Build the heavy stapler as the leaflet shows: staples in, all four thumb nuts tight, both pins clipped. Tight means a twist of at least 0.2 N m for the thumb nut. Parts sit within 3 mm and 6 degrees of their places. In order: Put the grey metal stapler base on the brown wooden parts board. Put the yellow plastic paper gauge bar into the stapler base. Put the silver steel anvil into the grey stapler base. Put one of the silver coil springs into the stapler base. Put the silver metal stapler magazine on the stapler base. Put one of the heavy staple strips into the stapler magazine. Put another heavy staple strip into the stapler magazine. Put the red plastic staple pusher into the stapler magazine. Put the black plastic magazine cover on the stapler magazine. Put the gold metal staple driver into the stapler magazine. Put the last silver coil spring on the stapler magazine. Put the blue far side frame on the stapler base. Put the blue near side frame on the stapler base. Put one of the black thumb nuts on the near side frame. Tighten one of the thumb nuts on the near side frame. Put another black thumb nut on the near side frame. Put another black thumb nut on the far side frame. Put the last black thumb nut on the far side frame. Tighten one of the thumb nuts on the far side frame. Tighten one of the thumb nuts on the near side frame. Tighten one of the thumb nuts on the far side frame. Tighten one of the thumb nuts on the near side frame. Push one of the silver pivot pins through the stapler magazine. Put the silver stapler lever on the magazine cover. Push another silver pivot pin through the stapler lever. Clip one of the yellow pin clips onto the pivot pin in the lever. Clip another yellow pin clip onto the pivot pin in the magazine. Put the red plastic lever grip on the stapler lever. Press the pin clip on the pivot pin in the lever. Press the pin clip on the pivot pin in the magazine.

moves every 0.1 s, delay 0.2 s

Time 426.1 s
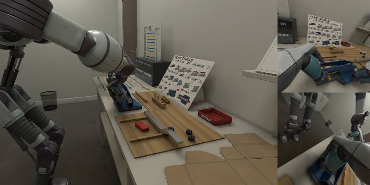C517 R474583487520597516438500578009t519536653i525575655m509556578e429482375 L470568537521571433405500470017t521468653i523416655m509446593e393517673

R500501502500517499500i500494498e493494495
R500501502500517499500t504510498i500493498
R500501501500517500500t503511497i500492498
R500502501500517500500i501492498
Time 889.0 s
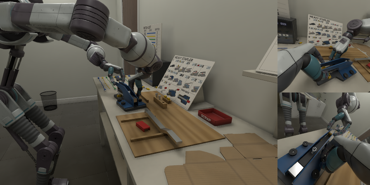C517 R498584513497600498434499575015t522538653i533573654m509574654e462484416 L470568537521571433405500470017t521468653i523416655m509445593e393516673

R501499500500510500500t502524492i498489496
R501499500501510500500t503527491i498487496m499485494e496495491
R501499500501507500500t504530489i498486495m499483492
Rt505532488i498486495
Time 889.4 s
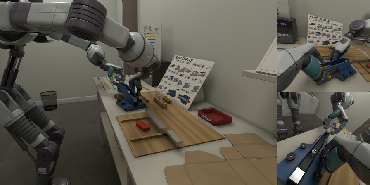C517 R498584513496600499445499583015t520538652i533573654m509575655e460483412 L470568537521571433405500470017t521468653i523416655m509445593e393516673

Rt506531488m499482491
hold
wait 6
R500499500500504500500
R500499500500508500500
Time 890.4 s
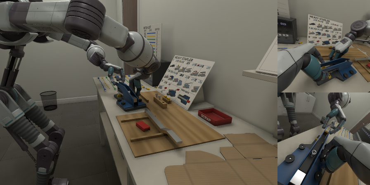C517 R498584513496600500448498586014t520539652i534572654m509575655e459482411 L470568537521571433405500470017t521468653i523416655m509445593e393516673

R500500500500510500500
R500500500500510500500t508531488
R500500500500510500500
R500499500500509500500
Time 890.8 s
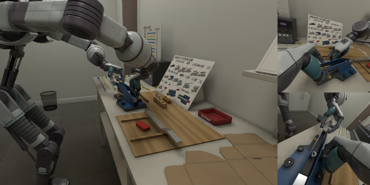C517 R498584513496600500458498591013t519539652i534571654m509575654e458482409 L470568537521571433405500470017t521468653i523416655m509445593e393516673

R500499500500506500500
hold
hold
Rt511530488
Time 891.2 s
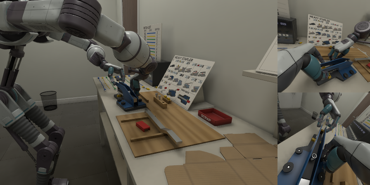C517 R498584513496600500467498594013t518540652i534571654m509575654e457481406 L470568537521571433405500470017t521468653i523416655m509445593e393516673

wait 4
R500500500500505500500t512530488m498482491
R500500500500508500500e498492496
R500499500500510500500
R500499501499511500500
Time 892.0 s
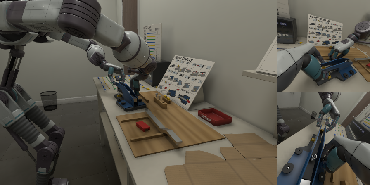C517 R498584512496600501470498595012t518540652i535571654m508574654e456481406 L470568537521571433405500470017t521468653i523416655m509445593e393516673

R500499501500511500500t513530489i496486495
R500499501500510499500
R501499500500507499500
hold
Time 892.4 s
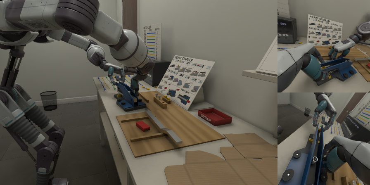C517 R498584512496600501483498599011t518540652i534571654m507574654e455478404 L470568537521571433405500470017t521468653i523416655m509445593e393516673

hold
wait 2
Rt514530488i497486494m501483492
hold
hold
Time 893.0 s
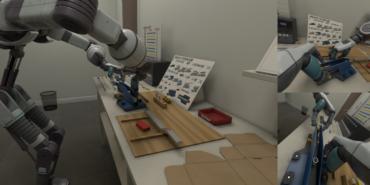C517 R498584512496600501486499599011t518540652i534571654m507574654e455477403 L470568537521571433405500470017t521468653i523416655m509445593e393516673

hold
Rt511524492i497489495m499486493
Rt504510498i498496499m500494498
Rt500499500i499500500m499500500
Ri500501500m500501500
Rt501499500
Ri500501500m500500499
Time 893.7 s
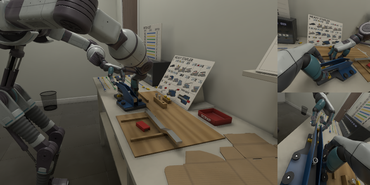C517 R498584513496600501487499599015t518539652i535572654m508576655e455477403 L470568537521571433405500470017t521468653i523416655m509445593e393516673

Rt501498500i500502500m500502500
R500500500t502494500i500509500m500506500
Rt502491500i500513500m501510500
Rt502494501i498513500m501507500
Rt501498501i499505500
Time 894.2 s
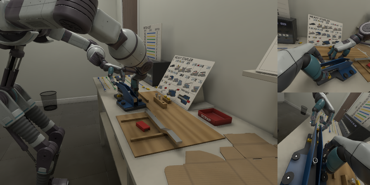C517 R498583513497600501487499599024t519534652i535578654m509580655e455477403 L470568537521571433405500470017t521468653i523416655m509445593e393516673

Ri499500500
Rm500499500
hold
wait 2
Rt501501500
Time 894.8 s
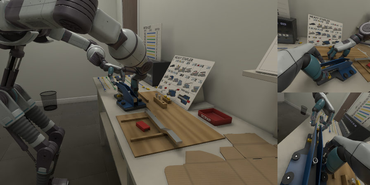C517 R498583512497600501487499599033t521531653i534585654m509584654e455477403 L470568537521571433405500470017t521468653i523416655m509445593e393516673

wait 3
R500498500
R500496500
R500491501
R500486501
R502477501500496500500e500488500
R503468500499492500500
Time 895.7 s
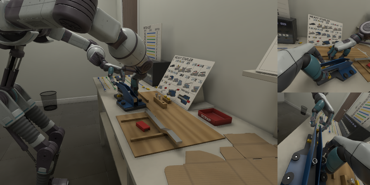C517 R498582513496600501487499599033t521531653i534585654m509584654e454476403 L470568537521571433405500470017t521468653i523416655m509445593e393516673

R505461500499487499500
R505460497498485499500e501485503
R496468488499484499500
R486478479499485499500
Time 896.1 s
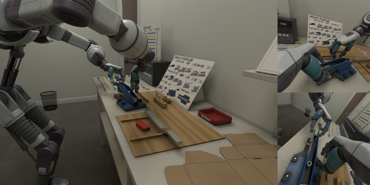C517 R499570513498600500478500597033t521531653i534585654m509584654e454471402 L470568537521571433405500470017t521468653i523416655m509445593e393517673

R477491470500486499500e485497478
R474498466500487499500
R471502464500487499500
R471502465500487500500e478502474
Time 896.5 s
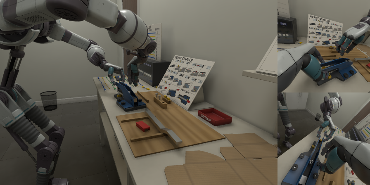C517 R495560506500600499458501591033t521531653i534585654m509584654e451468398 L470568537521571433405500470017t521468653i523416655m509445593e393517673

R474508468500486500500
R479515474501485500500
R487527484501486501500e501513499
R498531493500487502500
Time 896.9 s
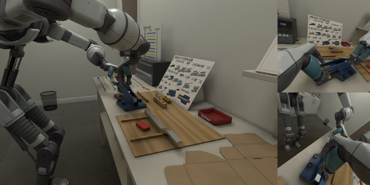C517 R484561492503600500442502581033t521531653i534585654m509584654e442469387 L470568537521571433405500470017t521468653i523416655m509445593e393516673

R503534498500488502500
R504531499500489501500e512514515
R501525498500493501500
R500515499
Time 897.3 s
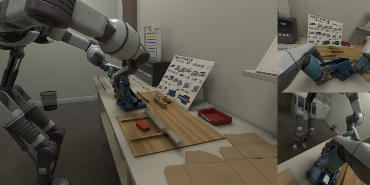C517 R481573488501600502427499569033t522531653i534585654m509584654e444475389 L470568537521571433405500470018t521468653i523416655m509445593e393517673

R499511499
R499507500
R500505500
R500504500
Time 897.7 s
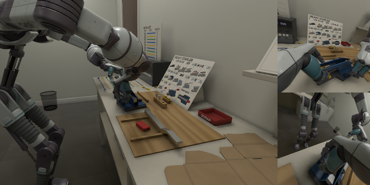C517 R481581487500600502423498564033t522531653i534585654m509584654e446479392 L470569537521571433405500470017t521468653i523416655m509445593e393516673

hold
hold
hold
hold
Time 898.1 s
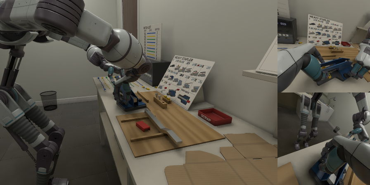C517 R481582487500600502423499564033t522531653i534585654m509584654e446480392 L470568537521571433405500470017t521468653i523416655m509445593e393516673

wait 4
R500501500
hold
R500502500
R501503500
hold
hold
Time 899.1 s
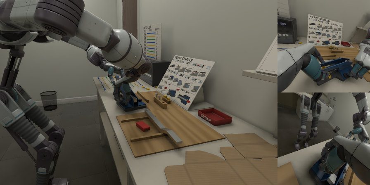C517 R481583487500600502423499564033t522531653i534585654m509584654e446480392 L470568537521571433405500470017t521468653i523416655m509445593e393516673

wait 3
R500501500t500504500i500498500m500496500
Rt500505500i500496500m500495500
Rt500505500m500495500
Rt500505500i500496500m500495500
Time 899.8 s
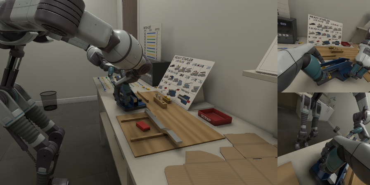C517 R482583487500600502423499564030t522533653i534584654m509583655e447480392 L470568537521571433405500470017t521468653i523416655m509445593e393516673

Rt500505500i500496500m500495500
Rt500505500i500496500m500495500
Rt500505500i500496501m500494500
Rt499500499i500496500m500500499
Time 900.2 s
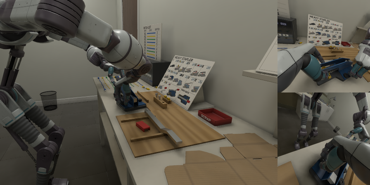C517 R482583487500600502423499564019t522538654i534579654m509577655e447480392 L470568537521571433405500470018t521468653i523416655m509445593e393516673

Ri500495500m500501499
Ri500493499
Rt500508498i499497499m500496499
Rt502520495i498493497m499490497
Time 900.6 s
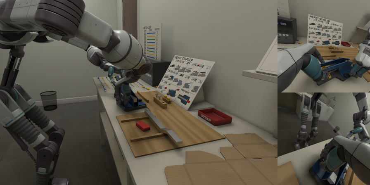C517 R482583487500600502423499564016t521538653i534575655m509576654e447480392 L470568537521571433405500470017t521468653i523416655m509445593e393516673

Rt502523493i498492496m499489496
Rt503524492i498489496m499489495
R500499500500503500500t502523492
R499499500500507500500t502524491i498488496m499491496e496496495
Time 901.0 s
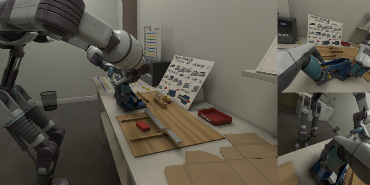C517 R482584487500600502423499564009t522543652i533573654m509572653e447480392 L470568537521571433405500470017t521468653i523416655m509445593e393516673

R499499500500509500500t502527489i498487495m499489495
R500499501500509500500t502521493i498491497m500492497
R500499501501509500500
R499499501501508499500t504524491i498490496m500490496
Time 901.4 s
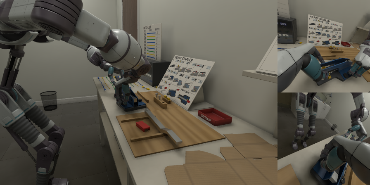C517 R482584487500600502430499571007t520544652i534571654m508572653e445479391 L470568537521571433405500470017t521468653i523416655m509445593e393516673

R499499501500506499500t505527490i498488496m499488495
R500499501t506530488i498487495m499486494
hold
hold
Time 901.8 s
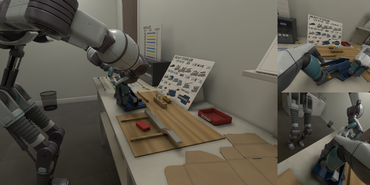C517 R482584487501600502437499578007t519543652i534571654m509572654e443480388 L470568537521571433405500470017t521468653i523416655m509445593e393516673

hold
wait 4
R500499501500503500500
R500499501500507500500
R500499501500509500500
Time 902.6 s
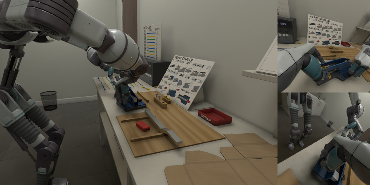C517 R482584487501600502437499578007t519544652i534571654m509572654e443480388 L470568537521571433405500470017t521468653i523416655m509445593e393516673

R500499501500509500500t507530488m498486493e495496494
R500499500500509500500
R500499500500509500500
R500499501500506500500t510530488
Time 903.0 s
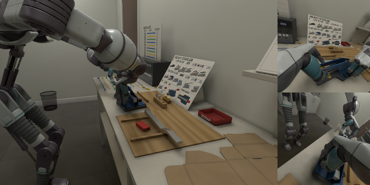C517 R481584487501600502447499585007t518544652i534570653m509572654e441479386 L470568537521571433405500470017t521468653i523416655m509445593e393516673

R500499501501503500500
hold
hold
hold
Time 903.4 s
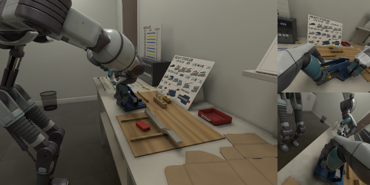C517 R481584487501600502452498588006t518544652i534570653m508572654e439479384 L470568537521571433405500470017t521468653i523416655m509445593e393516673

hold
hold
Rt512530487m499485492
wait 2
R500499501500504500500
R500499501500508500500
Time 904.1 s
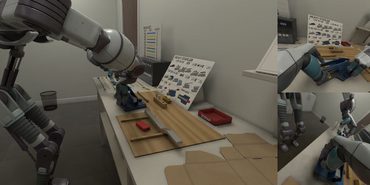C517 R482584487501600502452498588006t519544652i534570653m508572653e439479384 L470568537521571433405500470017t521468653i523416655m509445593e393516673

R499499501500510500500
R499499501500510500500
R500499502500509500500e496494496
R500499502500509500500
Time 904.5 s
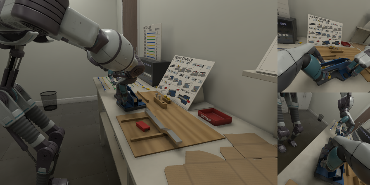C517 R482584487501600502459498591006t519544652i534570653m508572653e438479383 L470568537521571433405500470017t521468653i523416655m509445593e393516673

R499499502500507500500
hold
R500499501
hold
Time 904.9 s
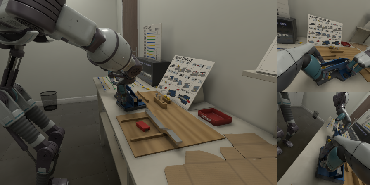C517 R481584487501600502470499595006t519544652i534570653m508572653e436477381 L470568537521571433405500470017t521468653i523416655m509445593e393516673

hold
hold
Rt512530487i496488495
hold
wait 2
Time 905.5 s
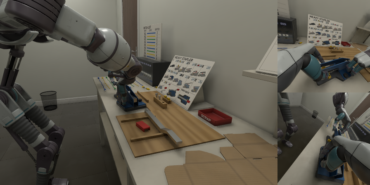C517 R481584487501600502470498595006t519544652i534570653m508572653e436477381 L470568537521571433405500470017t521468653i523416655m509445593e393516673

Rt508519494i498492497m500491496
Rt501503499i500499499m500498499
Rt500499500i500501500m500501500
hold
Rt501500500i500501500m500501500
